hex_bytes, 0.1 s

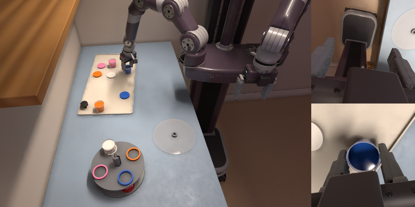R -186 801 1119, -17 97 18, 74 0 67, 52. L 355 530 564, 0 100 0, -100 0 0, 94. Base. Camera 853, 0 72 70, 100 0 0

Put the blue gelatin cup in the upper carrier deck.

8137CA75280A7FE7D58BE800800800800800800000800800800
